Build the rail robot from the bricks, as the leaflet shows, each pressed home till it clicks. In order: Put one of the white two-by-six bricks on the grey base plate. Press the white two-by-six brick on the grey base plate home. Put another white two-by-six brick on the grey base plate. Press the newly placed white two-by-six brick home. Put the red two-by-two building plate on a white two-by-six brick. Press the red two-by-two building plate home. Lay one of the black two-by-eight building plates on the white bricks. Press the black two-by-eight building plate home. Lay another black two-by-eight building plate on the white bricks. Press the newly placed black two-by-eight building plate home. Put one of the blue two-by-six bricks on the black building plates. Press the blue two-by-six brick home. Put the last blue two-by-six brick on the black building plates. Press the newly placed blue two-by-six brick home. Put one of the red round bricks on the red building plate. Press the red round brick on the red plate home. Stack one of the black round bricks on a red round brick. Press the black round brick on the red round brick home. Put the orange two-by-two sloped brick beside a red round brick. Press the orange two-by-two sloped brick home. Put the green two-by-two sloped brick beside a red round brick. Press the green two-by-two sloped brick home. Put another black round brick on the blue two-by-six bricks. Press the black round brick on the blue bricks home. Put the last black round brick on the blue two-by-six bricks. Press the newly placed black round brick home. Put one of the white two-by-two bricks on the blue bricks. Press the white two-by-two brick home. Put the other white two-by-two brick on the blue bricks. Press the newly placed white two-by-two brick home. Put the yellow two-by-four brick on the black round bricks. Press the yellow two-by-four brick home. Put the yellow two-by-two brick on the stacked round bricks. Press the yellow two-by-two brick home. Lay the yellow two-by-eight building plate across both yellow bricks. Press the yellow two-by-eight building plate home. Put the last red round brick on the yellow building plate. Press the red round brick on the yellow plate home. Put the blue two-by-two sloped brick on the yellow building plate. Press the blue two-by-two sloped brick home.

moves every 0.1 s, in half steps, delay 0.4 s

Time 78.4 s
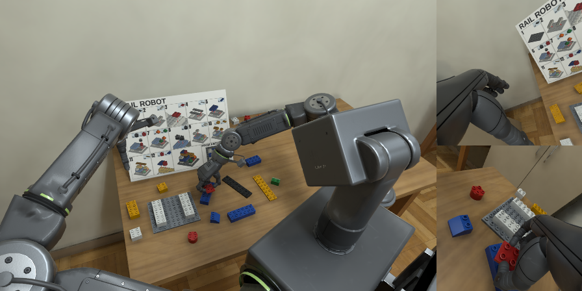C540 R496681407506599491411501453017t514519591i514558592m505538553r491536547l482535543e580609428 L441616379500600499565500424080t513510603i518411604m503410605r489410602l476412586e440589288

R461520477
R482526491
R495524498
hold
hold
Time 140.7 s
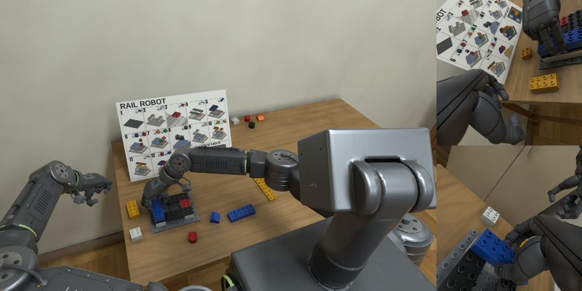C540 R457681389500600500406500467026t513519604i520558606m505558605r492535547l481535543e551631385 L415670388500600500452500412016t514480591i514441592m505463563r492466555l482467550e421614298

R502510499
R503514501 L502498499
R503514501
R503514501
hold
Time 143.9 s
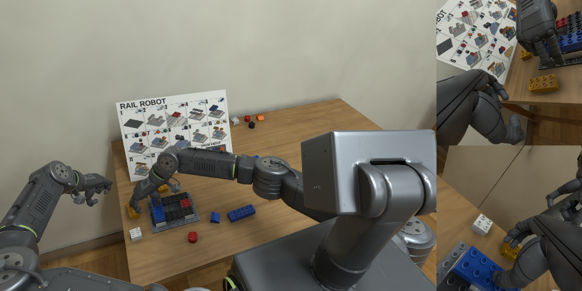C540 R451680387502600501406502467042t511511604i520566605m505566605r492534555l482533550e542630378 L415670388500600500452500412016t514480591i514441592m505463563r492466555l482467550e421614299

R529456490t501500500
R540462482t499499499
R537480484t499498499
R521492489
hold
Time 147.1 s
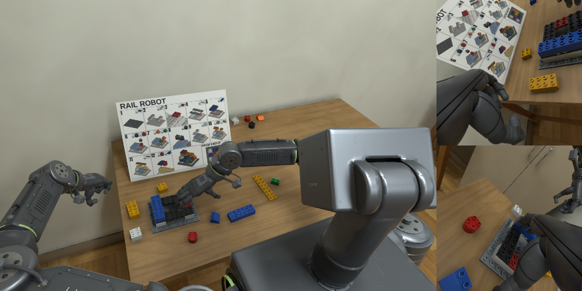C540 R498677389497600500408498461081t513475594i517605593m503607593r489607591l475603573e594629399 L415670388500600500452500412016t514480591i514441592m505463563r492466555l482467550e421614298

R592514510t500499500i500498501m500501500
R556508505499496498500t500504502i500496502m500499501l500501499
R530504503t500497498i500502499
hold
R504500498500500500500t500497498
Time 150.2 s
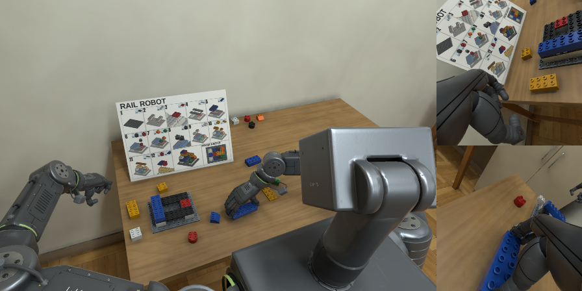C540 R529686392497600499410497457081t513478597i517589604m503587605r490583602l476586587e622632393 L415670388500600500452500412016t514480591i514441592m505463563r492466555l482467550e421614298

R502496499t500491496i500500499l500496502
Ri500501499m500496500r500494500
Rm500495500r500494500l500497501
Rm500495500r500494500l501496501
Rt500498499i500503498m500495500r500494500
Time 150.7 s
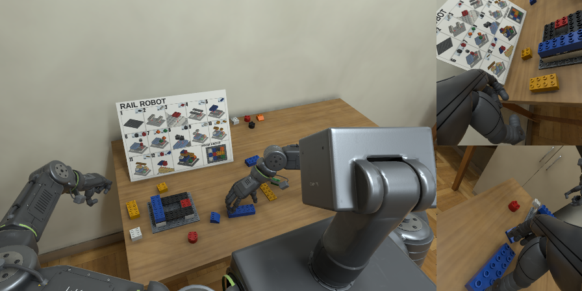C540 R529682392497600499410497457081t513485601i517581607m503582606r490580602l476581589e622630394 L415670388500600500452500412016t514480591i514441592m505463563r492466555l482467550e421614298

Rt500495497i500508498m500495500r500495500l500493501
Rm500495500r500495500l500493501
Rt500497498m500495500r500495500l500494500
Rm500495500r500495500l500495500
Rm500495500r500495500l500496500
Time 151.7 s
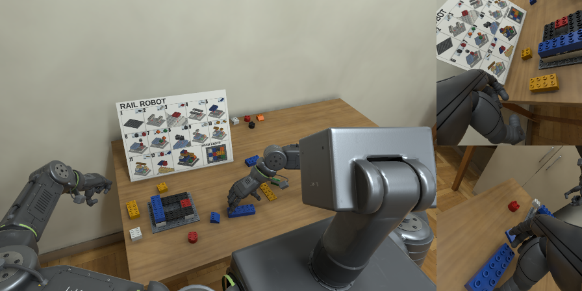C540 R528682392497600499410497457081t513476595i517587605m503567606r490563602l477566592e622630394 L415670388500600500452500412016t514480591i514441592m505463563r492466555l482467550e421614298

Rm500494500r500496500l500495500
Rm500494500r500496500l500495500
Rm500494500r500496500l500495500
Rm500494500r500496500l500495500
Rm500494500r500496500l500495500
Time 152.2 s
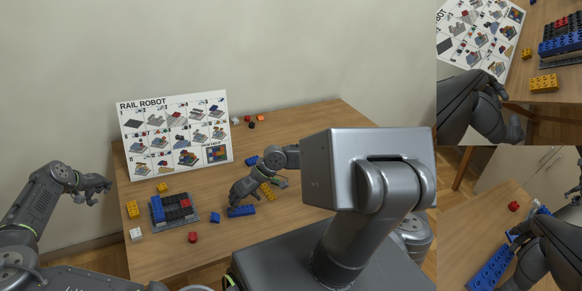C540 R528682392497600499410497457081t513476595i517587605m503558606r490556602l477558592e622630394 L415670388500600500452500412016t514480591i514441592m505463563r492466555l482467550e421614298

Rm500494500r500496500l500495500
Rm500494500r500496500l500495500
Rm500494500r500496500l500495500
Rt500503502i500498501m500499499r500513500l500510501
Rt500501500i500499500m500498499r500509501l500513500
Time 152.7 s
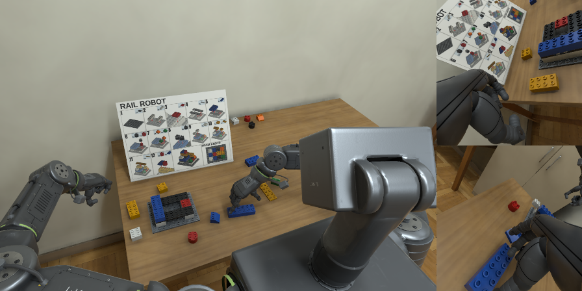C540 R528682392497600499410497457080t513476595i517587605m503549606r490550602l476550592e622630394 L415670388500600500452500412016t514480591i514441592m505463563r492466555l482467550e421614298

Rt500505503i500496500m500498500r500495500l501496499
Rt500505503i500496500m500498500r500494500l501492499
Ri500495500r500493499l501493499
Rt500504502i500495500r500494499l501496500
Rt500503502i500495500
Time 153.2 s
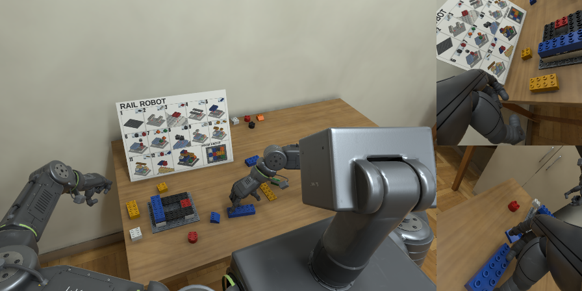C540 R528682392497600499410497457075t513477596i517585605m503543605r490556603l476556592e622630394 L415670388500600500452500412016t514480591i514441592m505463563r492466555l482467550e421614298

Rt500504502i500495500r500495500
Rt500504502i500495500
Rt500506503i500495500
Rt500505502i500495500
Rt500505502i500495500
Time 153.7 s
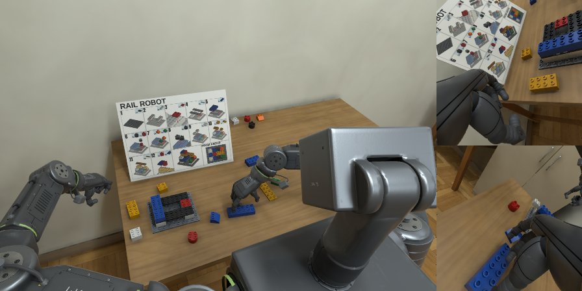C540 R528682392497600499410497457063t513484601i517577605m503542605r489544602l477544592e622630394 L415670388500600500452500412016t514480591i514441592m505463563r492466555l482467550e421614298

Rt500505501i500495500
Ri500495500
Rt500506501i500495500
Rt500506500i500495500
Rt500506500i500495500
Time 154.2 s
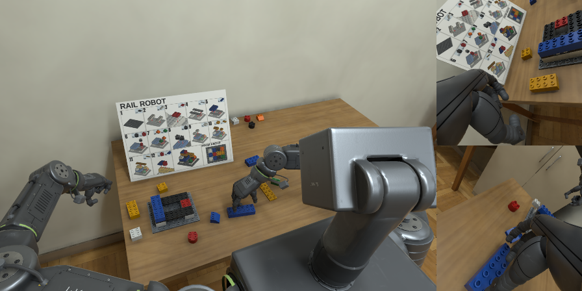C540 R528682392497600499410497457052t512491604i517569605m503542605r489542602l477544592e622630394 L415670388500600500452500412016t514480591i514441592m505463563r492466555l482467550e421614298

Rt500504500i500495500
Rt500505500i500495500
Rt500506500i500495500
Rt500506500i500495500
Rt500509500i500495500
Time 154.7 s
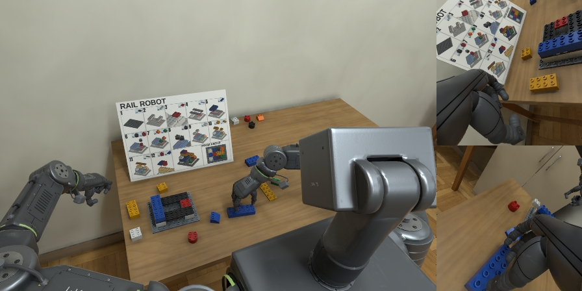C540 R528682392497600499410497457039t513500604i517562605m503542605r489542602l477544592e622630394 L415670388500600500452500412016t514480591i514441592m505463563r492466555l482467550e421614298

Rt500512500i500495500
Rt500512500i500494500
Rt500511500i500494500
Rt500509500i500494500
Rt500509500i500494500
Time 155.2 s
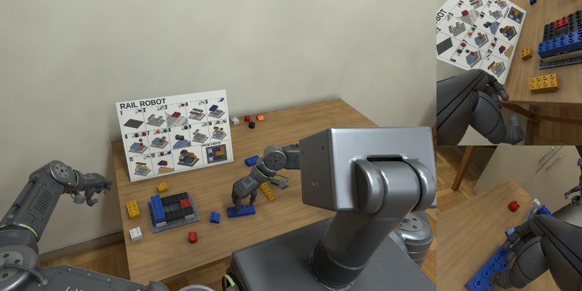C540 R528682392497600499410497457026t513509605i517554605m503542605r489542602l477544592e622630394 L415670388500600500452500412016t514480591i514441592m505463563r492466555l482467550e421614298

Rt500504500i501503500m500512500r500513501l500508500
Rt500496500i500513499m500517500r500518501l499514500
Rt500489500i500517500m500521501r500521500l500517500
Rt500484500i500520500m500519500r500518499l501517501
Rt500482500i500519500m500515500r500518499l500518500
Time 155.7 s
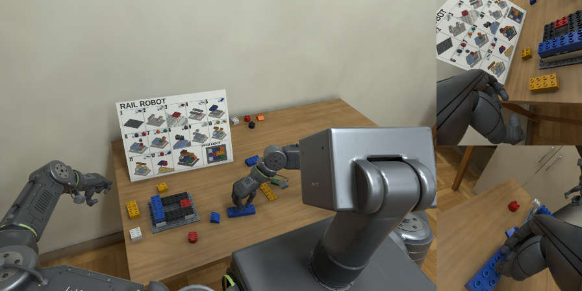C540 R528682392497600499410497457007t513525605i517546606m503542605r489542602l477544592e622630394 L415670388500600500452500412016t514480591i514441592m505463563r492466555l482467550e421614298

Rt500481500i500519500m500517500r500517500l499519497
Rt500483500i500517500m500519500r500517500l500517494
Rt500482497i500517497m500520498r500518498l500516492
Rt500482493i500517493m500518494r501515496l501515491
Rt501483491i500516491m500515493r500517492l499516488
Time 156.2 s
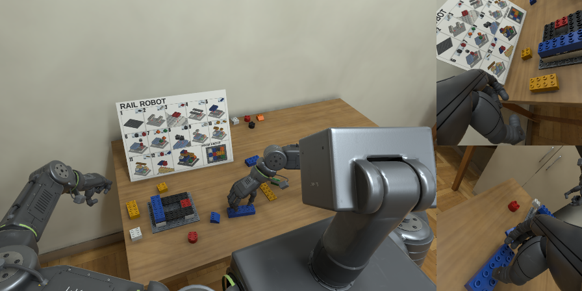C540 R528682392497600499410497457051t513507605i518572606m503570605r489573602l476571593e622630394 L415670388500600500452500412016t514480591i514441592m505463563r492466555l482467550e421614298

Rt500486492i500513492m500511493r500511493
Rt498492495m500508495r500508495
Rt499497497i500504497r500504497
hold
Rl500503497
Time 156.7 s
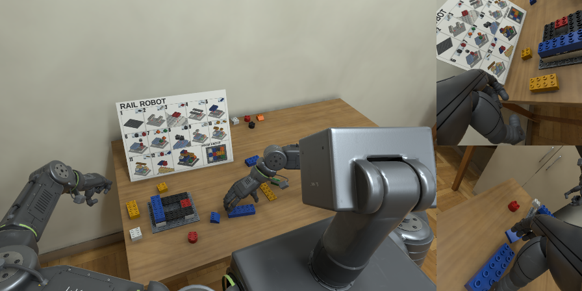C540 R528682392497600499410497457081t513480598i518598599m503598600r489599597l477595581e622630394 L415670388500600500452500412016t514480591i514441592m505463563r492466555l482467550e421614298

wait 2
R503504501500508500500l499503497
R502508504500518500500l499503497
R501512506500528500500l499503497
R499516507500532500500
R497526508500530500500
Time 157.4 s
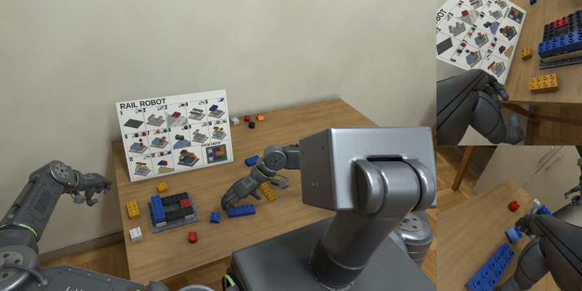C540 R528682392497600499410497457081t512474594i518604594m503604596r489605593l476598578e622630394 L415670388500600500452500412016t514480591i514441592m505463563r492466555l482467550e421614298

R496538506500524500500
R499544503501516502500
R502544499t500501501i500497502m500497502r500497502l501497503
R504534498t500503503i500495504m500495504r500495504l501495505
Rr500495504
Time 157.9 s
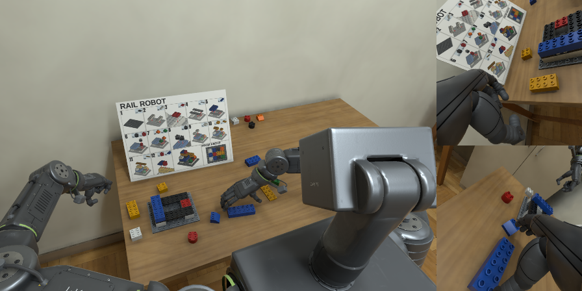C540 R528685394498600499403497475081t512474594i518604594m503604596r489605593l476600576e624631393 L415670388500600500452500412016t514480591i514441592m505463563r492466555l482467550e421614298

Rt500503502i500495503m500495503r500495503l500495504
R502500499t500503502i500494504m500494504r500494504l500495503
Ri500494503r500494503l500496503
Rt500503502i500495503m500495503r500495503l500495504
Rt500504502i500494503m500494503r500494503
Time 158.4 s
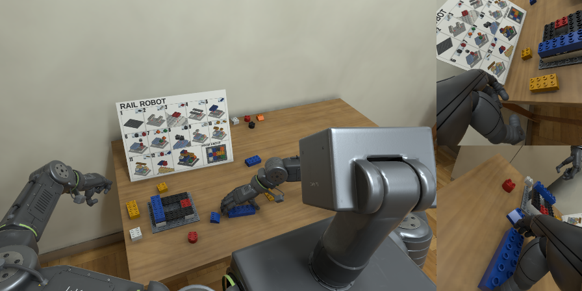C540 R528693395497600499402497480081t512477597i518600598m503600600r489600597l477596580e624634392 L415670388500600500452500412016t514480591i514441592m505463563r492466555l482467550e421614298

R502498499t500504502m500494502l500495503
R502492499t500501500i500501500m500494501r500495501l500496502
R503484501t500499499i500501499m500495500r500495500
R501472502t500504502i500496501m500501500
R501464502t500510504i500494502m500500501
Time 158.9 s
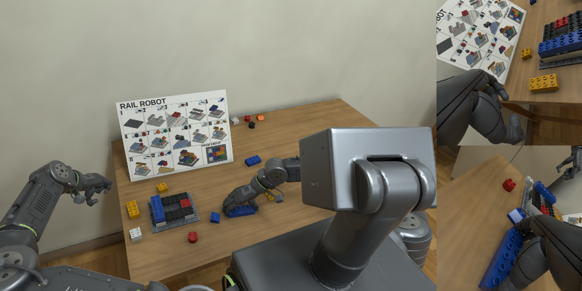C540 R528693395497600499402497480081t512482599i518593602m503591605r489591601l476588585e624634392 L415670388500600500452500412016t514480591i514441592m505463563r492466555l482467550e421614298

R501458502t500515505i500493503m500498501e503476505
R503456501m500495501
R503460501t499508502i500490504m500493501
R502468499i499488504
R502480499
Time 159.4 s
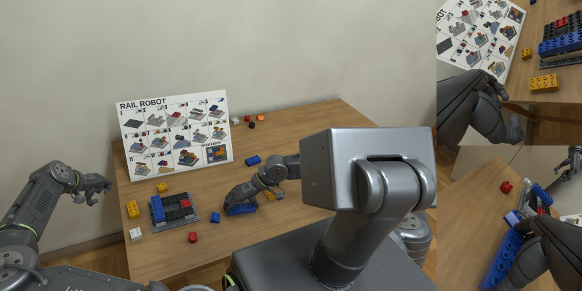C540 R528688395497600500402497480081t513485601i518593602m503591605r490586602l476585587e624632392 L415670388500600500452500412016t514480591i514441592m505463563r492466555l482467550e421614298

hold
Ri500490503m501492501
hold
hold
R483496497498512501500
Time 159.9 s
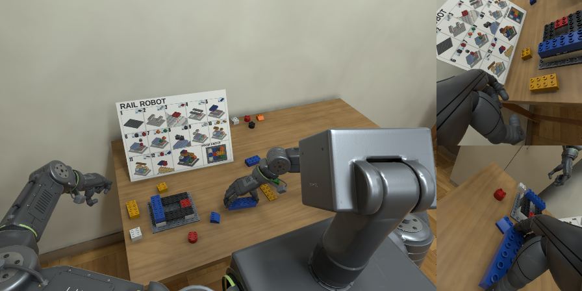C540 R528682395497600500402497480081t513487602i518594602m503592605r489586602l476585587e625629393 L415670388500600500452500412016t514480591i514441592m505463563r492466555l482467550e421614298

R460494496498528501500
R430494495496548502500t498506501i499489504
R409496492496562502500
R394492493497572504500
R390488495497576504500
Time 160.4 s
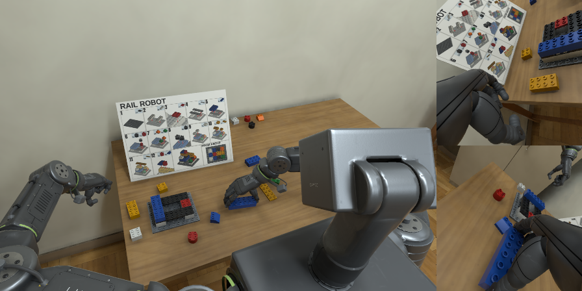C540 R527681395497600499401497484081t513487602i518594602m504592605r489586602l476585587e623629394 L415670388500600500452500412016t514480591i514441592m505463563r492466555l482467550e421614298

R386486497496576506500
R386486497496576506500
R385484495498576505500
R385482493498578505500e349500489
R384482491498578505500e341468482
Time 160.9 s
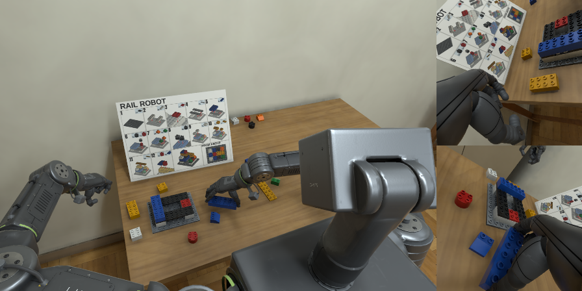C540 R507680395496600498404497529081t512487602i518594602m504591605r489586602l476585587e603633398 L415670388500600500452500412016t514480591i514441592m505463563r492466555l482467550e421614298

R385484490498576505500e338440472
R393488491497572504500e347442458
R407494493499564503500e364458448
R435510495499546503500t500505501e402486453
R464524496501528502500e443506466
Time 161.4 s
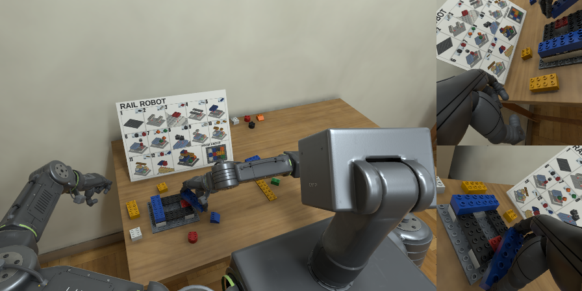C540 R482677394492600498434497575081t512487602i518594602m504591605r489586602l476585587e573631395 L415670388500600500452500412016t514480591i514441592m505463563r492466555l482467550e421614298

R487530497e470512481
R497526499
R502516499501502502500
R502508499
Ri499488503
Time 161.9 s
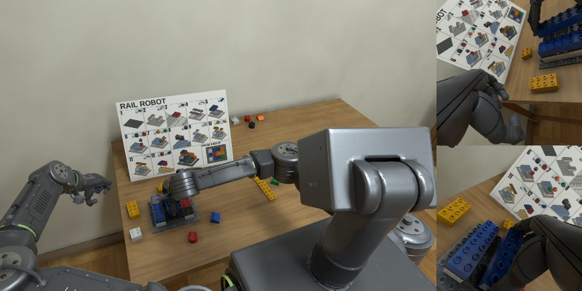C540 R466679393490600499465497594081t513487601i518593602m504591605r489586602l476585587e554627387 L415670388500600500452500412016t514480591i514441592m505463563r492466555l482467550e421614298

hold
Ri499490503
hold
R499500498
R493504499502500499500i499489503
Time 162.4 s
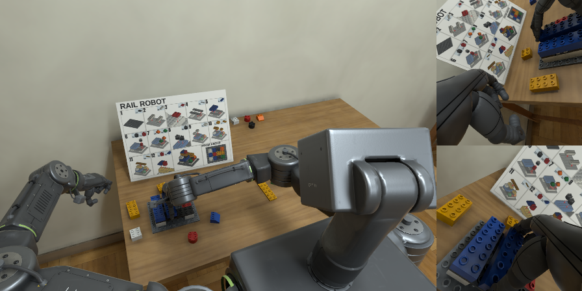C540 R466682393490599500467497594081t513486601i518592603m504591605r489586602l476585587e553628387 L415670388500600500452500412016t514480591i514441592m505463563r492466555l482467550e421614298

R491506500
R493506499
hold
R500500500
R501500502
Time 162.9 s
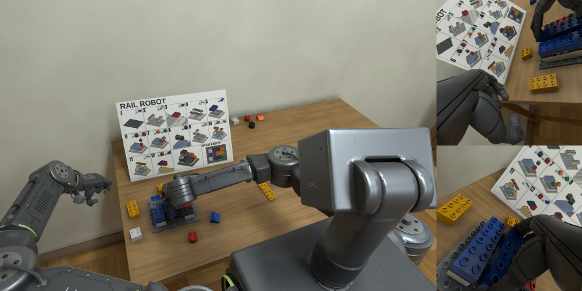C540 R465683393490599500467497594081t513486601i518592602m504591605r489586602l476585587e552629386 L415670388500600500452500412016t514480591i514441592m505463563r492466555l482467550e421614298

hold
R500500500t498507501i500490503
hold
R501502497
hold
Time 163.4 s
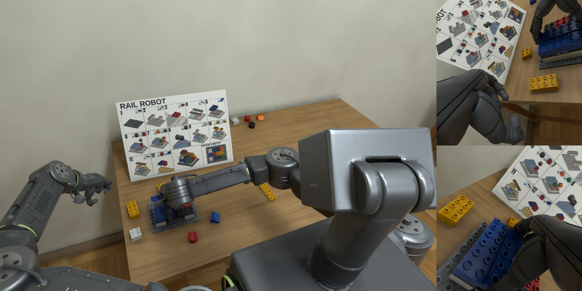C540 R464683393490600501467496594081t513486601i517592602m503591605r489586602l476585587e551629386 L415670388500600500452500412016t514480591i514441592m505463563r492466555l482467550e421614298

R502502495
hold
R504502496
hold
R506502499
R504504500
R503506501
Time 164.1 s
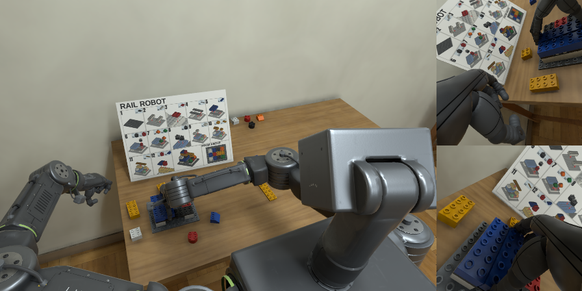C540 R464683393490599501467496594081t512487601i518592602m503591605r489586602l476585587e551629385 L415670388500600500452500412016t514480591i514441592m505463563r492466555l482467550e421614298

R503508501
R502510499
hold
hold
hold
R503506501t500503501i500495502m500496501
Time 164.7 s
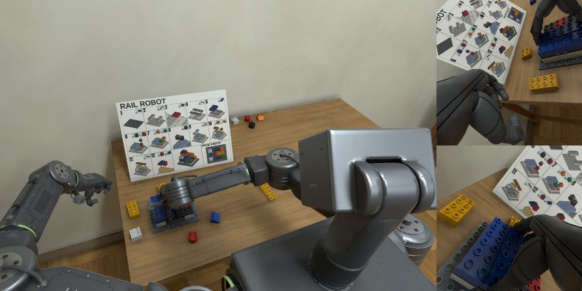C540 R464684393490599501467496594081t513487601i518592602m504591605r489586602l476585587e551630385 L415670388500600500452500412016t514480591i514441592m505463563r492466555l482467550e421614298

R503502501t500499500i500499500m500500501
Ri500501499m500501499r500501500l500501499
R502500499t500499499i500501499m500502499r500502500l500502499
Rt499499499i500502499m500502498r500503500l500503498
Rt500498498i500503498m500503498r500504500l500504498
Rt500494497i500506497m500508495r500510496l500508494
R503494501t500494497r500512494l500509494
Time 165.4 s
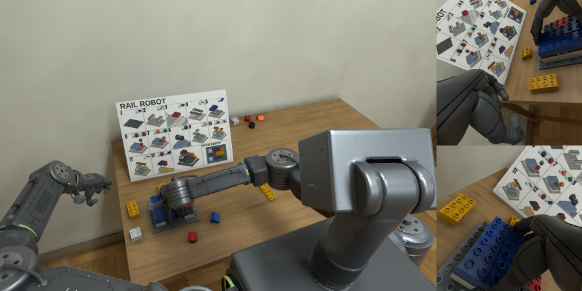C540 R464684393490600500467496594081t513484600i518594601m504592604r489586602l476586586e551630385 L415670388500600500452500412016t514480591i514441592m505463563r492466555l482467550e421614298

R503484501t500496498i499503498r500510494l500507495
R504472500l500504497
R504464498
R500462504499500498500
R492474524499500494500
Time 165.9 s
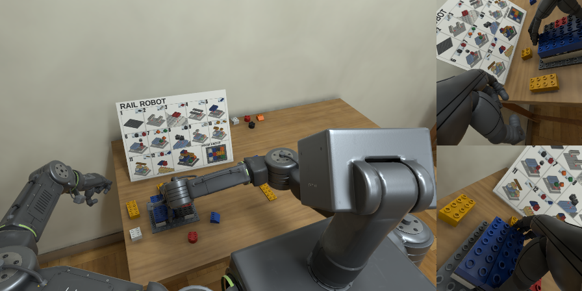C540 R464683393490600500467496594081t512478597i518600598m504601599r489599597l476596579e551629385 L415670388500600500452500412016t514480591i514441592m505463563r492466555l482467550e421614298

R484488548499500489500
R476498568500500487500
R475502571500500487500
R484504553502500490500
R492504529
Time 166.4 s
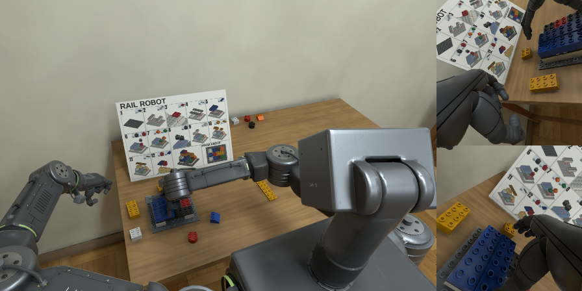C540 R463678397493600500467498594081t513478597i517600597m504601599r489601595l476598578e550626385 L415670388500600500452500412016t514480591i514441592m505463563r492466555l482467550e421614298

R498504510
R502508504e493496495
R503514501e493500495
R502520499e496510493
R504524498e499516494
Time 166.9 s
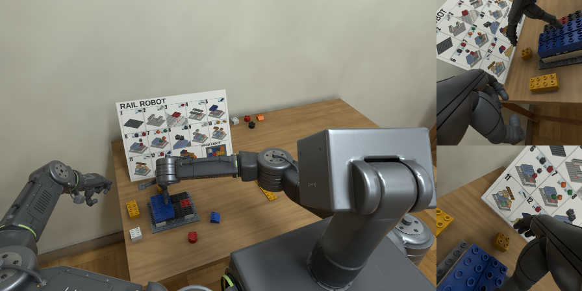C540 R459679407500600500466500594081t513478597i517600597m504601599r489601595l476598578e544626380 L415670388500600500452500412016t514480591i514441592m505463563r492466555l482467550e421614298

R504528498
R504528498
R504522498
R503504496t499502502
R504486494t499503502
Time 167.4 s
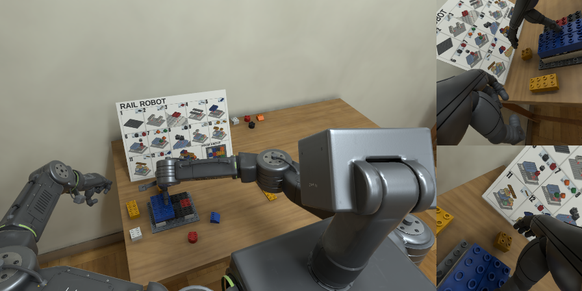C540 R459681407500600499466501594081t513477596i517600597m504601599r489601595l476598578e544627380 L415670388500600500452500412016t514480591i514441592m505463563r492466555l482467550e421614298

R501478497t498503502
R500476504t499503501
R496482515
R493494521t500500499
R496510518t500499499
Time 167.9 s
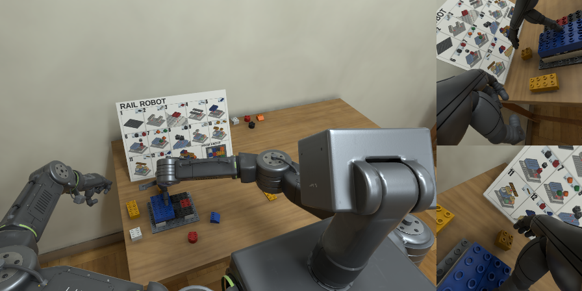C540 R459681407500600498467502594081t513478597i517600597m504601599r489601595l476598578e544627380 L415670388500600500452500412016t514480591i514441592m505463563r492466555l482467550e421614298

R500524509
R504530503
R504528500
R504528498t500500501
R501522497t500501501
